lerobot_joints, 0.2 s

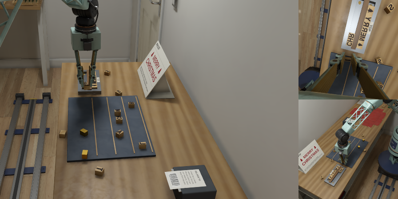R joints -13 45 80 0 56 -33, 900 205 84, -2 -1 -100, 73 -69 -1, 24. Torso joints 6. Base. Camera -185 -690 820, 77 40 -51, 50 -86 7
{"j1.pos": -13.4, "j2.pos": 45.3, "j3.pos": 80.3, "j4.pos": -0.4, "j5.pos": 55.8, "j6.pos": -33.1, "grip.pos": 14, "t1.pos": 6.0, "forward.pos": 0.0, "left.pos": 0.0, "turn_left.pos": 0.0}

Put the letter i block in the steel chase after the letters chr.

{"j1.pos": -15.4, "j2.pos": 49.9, "j3.pos": 70.5, "j4.pos": -0.1, "j5.pos": 59.7, "j6.pos": -27.3, "grip.pos": 8, "t1.pos": 6.0, "forward.pos": 0.1, "left.pos": 0.1, "turn_left.pos": 0.0}
